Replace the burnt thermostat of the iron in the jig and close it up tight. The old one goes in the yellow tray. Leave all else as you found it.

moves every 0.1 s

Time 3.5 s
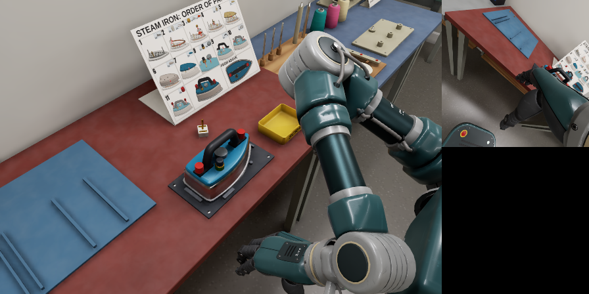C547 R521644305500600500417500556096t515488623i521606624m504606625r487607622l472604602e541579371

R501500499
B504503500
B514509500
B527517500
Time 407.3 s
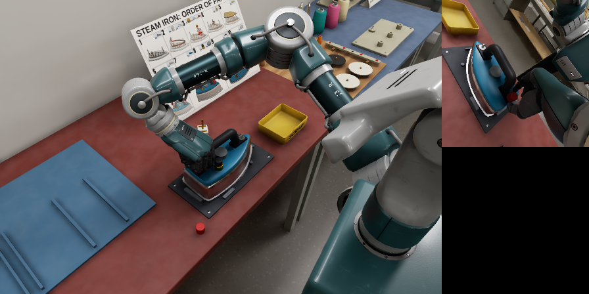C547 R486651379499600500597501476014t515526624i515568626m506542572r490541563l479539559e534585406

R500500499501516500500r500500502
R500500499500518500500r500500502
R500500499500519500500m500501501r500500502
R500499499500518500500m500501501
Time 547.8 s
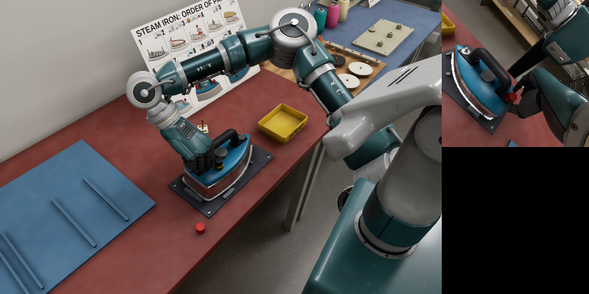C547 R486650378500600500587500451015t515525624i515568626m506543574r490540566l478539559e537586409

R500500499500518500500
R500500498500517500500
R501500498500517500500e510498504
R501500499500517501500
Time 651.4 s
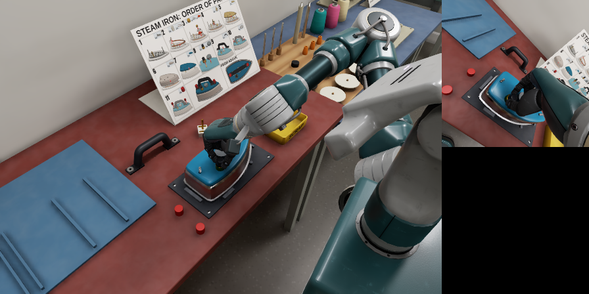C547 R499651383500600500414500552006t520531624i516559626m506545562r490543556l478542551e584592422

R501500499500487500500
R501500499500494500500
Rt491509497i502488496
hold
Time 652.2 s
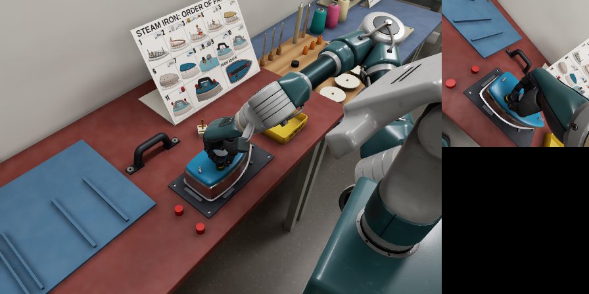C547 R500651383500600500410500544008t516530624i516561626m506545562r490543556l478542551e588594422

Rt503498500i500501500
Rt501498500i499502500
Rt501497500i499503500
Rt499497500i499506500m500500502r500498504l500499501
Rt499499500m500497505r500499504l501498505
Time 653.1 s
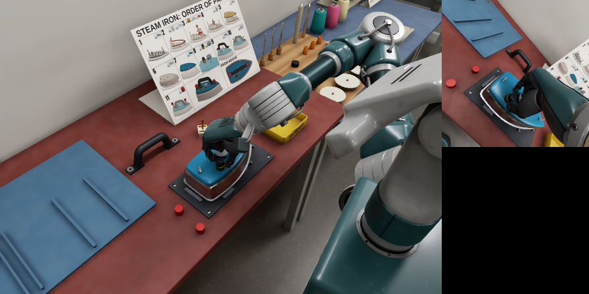C547 R500651383500600499410500544014t515526624i515567626m506543571r490540564l478539558e588594422

R500499499500505500500r500500502
R500499499500512500500m500501502e490491498
R500500498500516500500
R500500498500517500500m500500501
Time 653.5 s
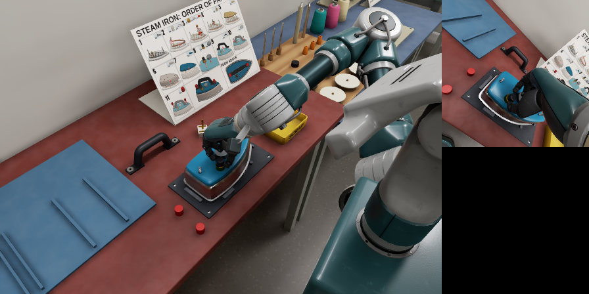C547 R499651383500600499418501557013t515527624i515567625m506544574r490540566l479539560e584591422

R501500499500517500500
R501500499501517500500
R500500498501517499500
R500500498500517499500
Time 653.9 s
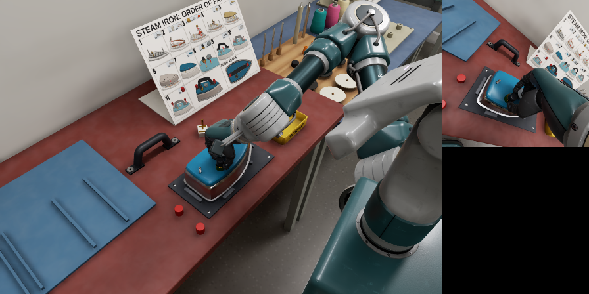C547 R500651383500600499435501576013t515527624i515567625m506543574r490540566l479539560e575587421

R500499498500517500500e482489495
R501499499500517500500
R500499499500517500500
R500499499500517500500
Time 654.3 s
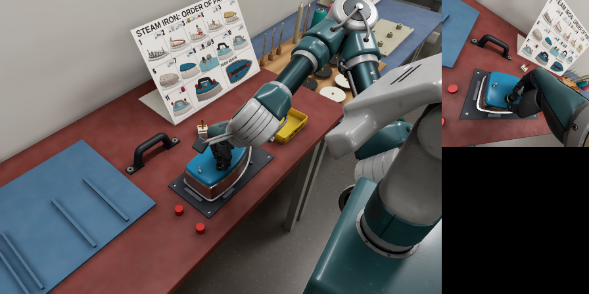C547 R500651383500600499457501590013t515527624i515567625m506543574r490540566l479539560e567583418

R500499498501517500500
R500500498501517499500
R500500498500517499500
R500500498500517500500e486494494
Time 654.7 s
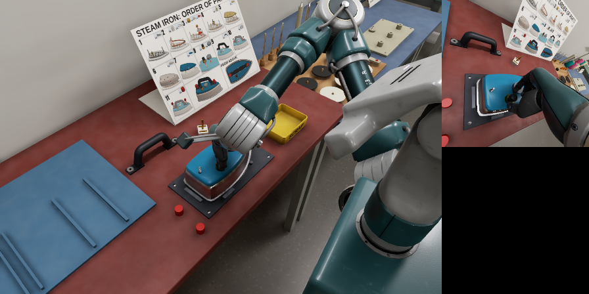C547 R500651382500600499482501598013t515527624i515567625m506543574r490540566l479539560e559581416

R500500499500513500500
hold
hold
Ri500501500
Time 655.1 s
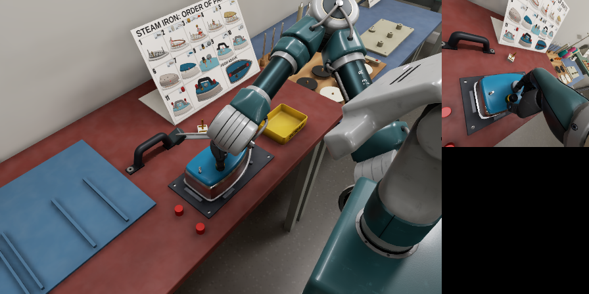C547 R500651383500600499493501600013t515527624i515567625m506543574r490540566l479539560e556579414

Rt500505500i500497500
hold
Rt500505500i500496500
Rt500499500i500496501
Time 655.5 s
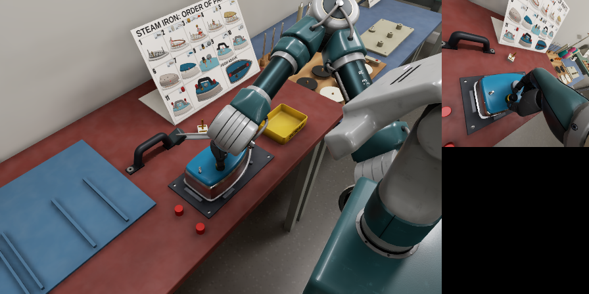C547 R500651382500600499493501600009t515530625i515563625m506543574r490540566l479539560e556579414

Ri500496500
Ri501495500
Ri501494500
Rt500503499i500498499
Rt500507499i500495498m500500499r500500499l500500499
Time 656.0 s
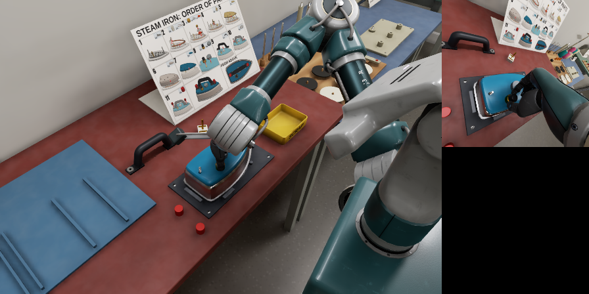C547 R500651383500600499493501600008t515528625i516559626m506543574r490540566l479539560e556579414

Rt500511497i501491496m500500497r500500497l500500497
Rt501511497i502490496l501500497
R501499498m500500497r500500497
Ri502490497m500500497r500500497l501501497
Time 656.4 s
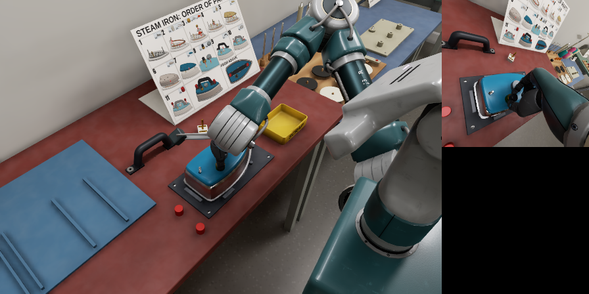C547 R500651382500600499493501600006t516531624i516560625m506544571r490540562l480539557e556579414

Rm500500497
R500499499500496500500m500500497r500500497l500500498
R500499499500489500500m500500497r500500497l500500498
R500499498500484500500
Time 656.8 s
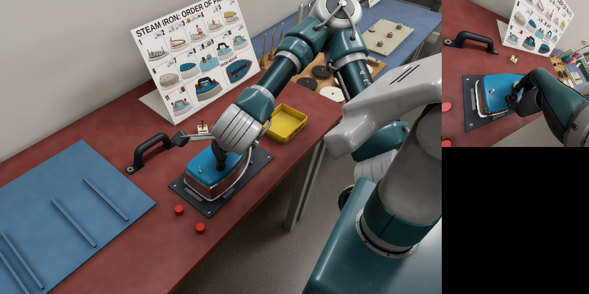C547 R500651382500600499482501598006t516531624i516559625m507544567r491540559l479539553e558580415

R500500498500482500500t499510498m500500497r500501498l500501498
R500499499500482500500
R500499499501483500500
R500499499501483501500m500501498r499501499l500501499
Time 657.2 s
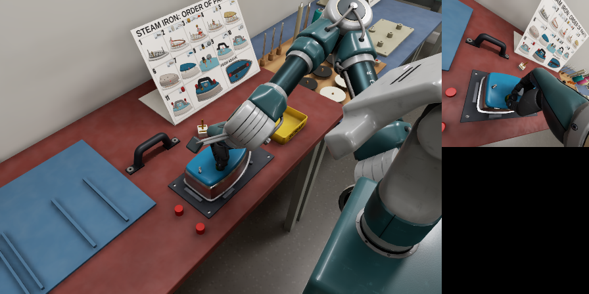C547 R499651382500600500457500590006t518531625i516559625m507544564r491541557l479540552e564582418

R501499499500482501500
R501500499500482500500e524508505
R501500499500483500500t495510497r500502499l500501500
R501500499500483500500
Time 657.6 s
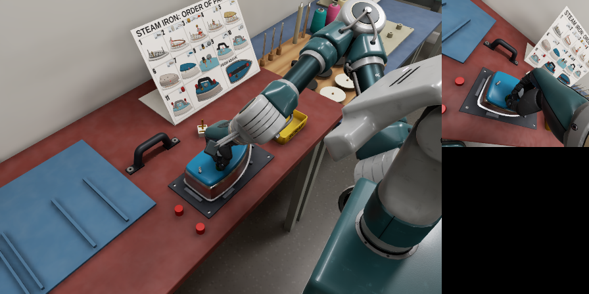C547 R499651382500600500435500576005t519531625i516559625m507545563r490542556l478542551e573586420

R501500500500483500500
R501500500500483500500
R501500500500483500500t493509497i501490497
R502500500500482500500
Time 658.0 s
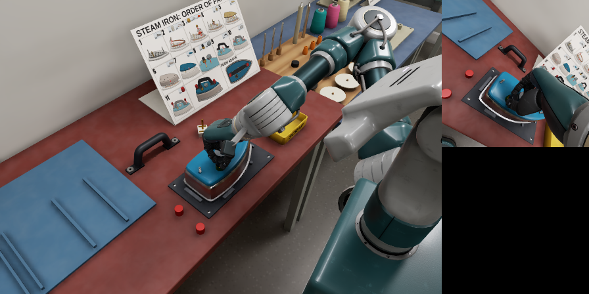C547 R499651382500600500418500557005t520532624i516558625m507545563r490543556l478542551e582591422

R502500500500482500500
R502500501500487500500
hold
hold
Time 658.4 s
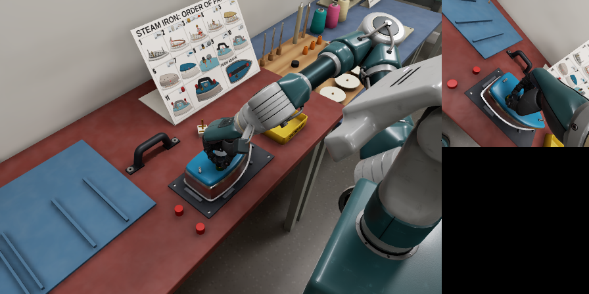C547 R499651382500600500410500544005t521532624i516559625m507545563r490543556l478542551e588595422

R500500499500500500500
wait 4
R500500499500500500500
hold
hold
hold
Rt495505499i502493498
Rt499501500i500498500
Rt500499500i500501500
Rt500499500i499502500
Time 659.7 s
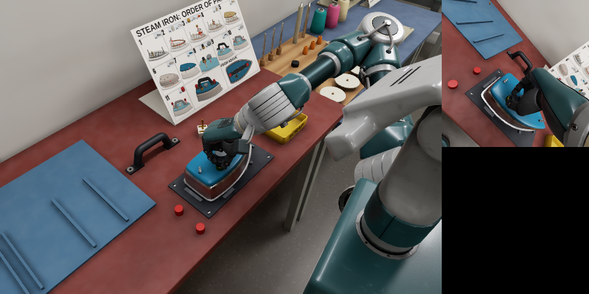C547 R499651382499600500410499543006t520531625i516559626m507545563r490543556l478542551e587594422

R501500499t499498500i499502500
Rt499498500i499503500
Rt498493500i500508500m500500502r500499502l500499501
Rt497494500m500500504r500497503l501498505
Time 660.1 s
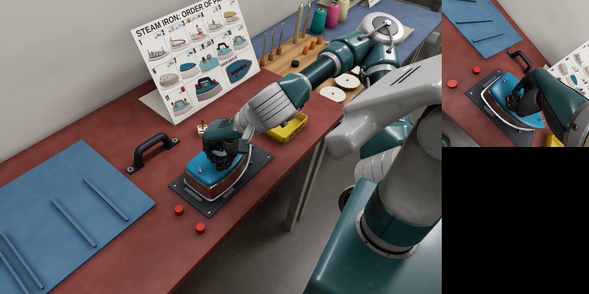C547 R499651382500600500410500543012t519527625i515564626m507545563r490543556l478542551e587594422

Rt497497500m500499504r500499505l500499503
Rt497500500m500499507r500499503l501498503
Rm500500504r500500502l501498503
Rm499501504r500500502
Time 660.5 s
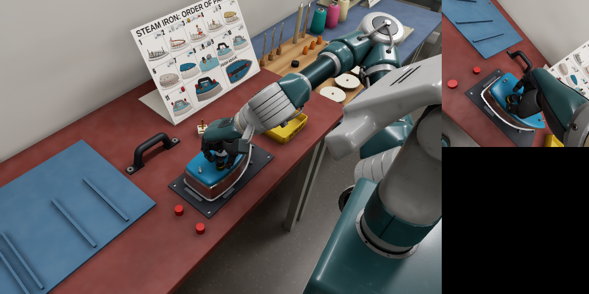C547 R499651382500600500410500543017t516524625i515569626m507544570r490541561l479539556e587594422

Rm499500502r500500502l500500502
Rm500500502r500500502
R500500499500502500500m500500502r500500502l500500501
R501500500500510499500m500500502r500500502l500500502
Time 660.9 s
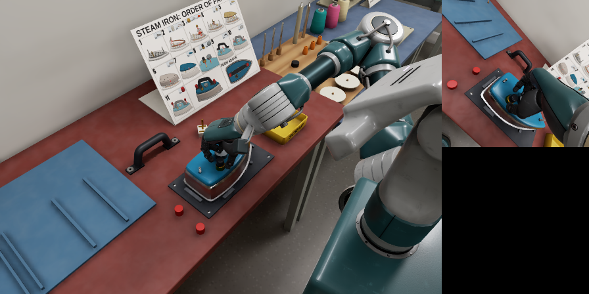C547 R499651382500600499411500546017t515524625i516569626m506544573r490541564l479539558e587594422

R501500501500516499500r500500502
R500500500500518500500
R501500499500518500500
R501500499500518500500
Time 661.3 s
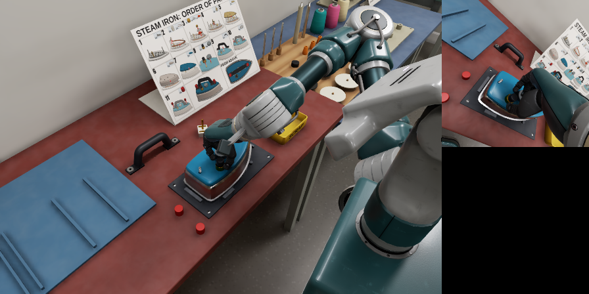C547 R499651382500600499427501568017t515524625i516569626m506544574r490541565l479539560e580591422

R500500499501519500500e479487496
R500500498501519499500
R500499498500518499500
R500499499500518500500
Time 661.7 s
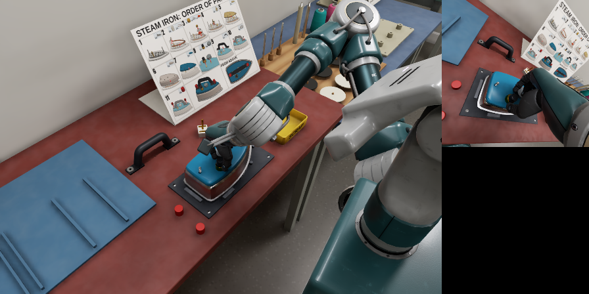C547 R499651382500600499449501586017t515524625i516569626m506544574r490541565l479539560e570586420

R501500499500518500500
R501500499500518500500
R501500499501518500500
R500499499501518499500e483492493
